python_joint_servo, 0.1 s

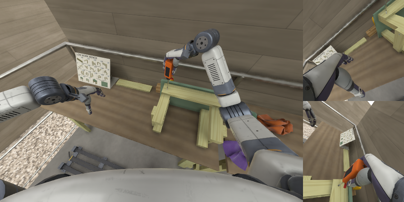R joints 55 23 -27 97 58 -89 -4, 605 -96 449, 8 11 -99, 67 73 13, 37, tips 11 16 128, 20 69 129, -4 69 135, -10 43 56, -22 42 51. L joints 75 83 -81 132 61 -57 42, 448 292 354, 0 0 -100, -97 25 0, 96, tips 15 12 123, 21 -106 124, 4 -107 125, -13 -107 121, -28 -104 102. Torso joints 841. Base. Head 0 52. Camera 123 0 786, 62 0 -79, 0 -100 0
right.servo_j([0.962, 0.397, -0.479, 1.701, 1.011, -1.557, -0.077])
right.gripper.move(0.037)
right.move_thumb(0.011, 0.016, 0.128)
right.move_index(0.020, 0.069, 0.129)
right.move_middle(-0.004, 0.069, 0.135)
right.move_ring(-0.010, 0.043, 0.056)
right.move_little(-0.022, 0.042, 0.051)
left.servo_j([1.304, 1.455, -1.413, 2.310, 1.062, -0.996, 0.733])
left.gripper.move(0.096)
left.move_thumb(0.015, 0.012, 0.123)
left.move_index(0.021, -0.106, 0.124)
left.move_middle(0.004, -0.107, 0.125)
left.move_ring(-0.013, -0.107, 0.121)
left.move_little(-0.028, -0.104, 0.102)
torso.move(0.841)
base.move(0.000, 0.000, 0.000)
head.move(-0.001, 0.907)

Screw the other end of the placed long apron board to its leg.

right.servo_j([0.948, 0.398, -0.480, 1.692, 1.008, -1.545, -0.085])
right.gripper.move(0.022)
right.move_thumb(0.013, 0.033, 0.127)
right.move_index(0.020, 0.061, 0.127)
right.move_middle(-0.001, 0.058, 0.133)
right.move_little(-0.021, 0.041, 0.051)
left.servo_j([1.305, 1.449, -1.412, 2.303, 1.064, -0.999, 0.731])
left.gripper.move(0.095)
left.move_thumb(0.015, 0.013, 0.122)
left.move_little(-0.028, -0.105, 0.102)
head.move(-0.003, 0.907)
